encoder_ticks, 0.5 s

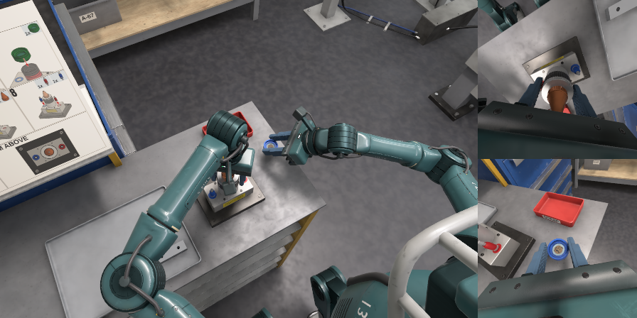R joints 52 39 -54 112 -135 62 26, 546 -79 60, 62 45 -64, 58 -82 -1, 39. L joints 95 24 -84 86 -86 98 -157, 494 83 113, 0 0 -100, 64 77 0, 57. Torso joints 338. Base. Camera 190 246 845, 40 -25 -88, -50 -87 2
2638,2490,1432,3319,513,2759,2347,39,3124,2324,1090,3032,1066,3161,259,57,338,0,0,2048

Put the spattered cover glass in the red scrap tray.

2638,2490,1432,3319,513,2759,2347,36,3128,2324,1092,3030,1069,3165,286,68,338,0,0,2048
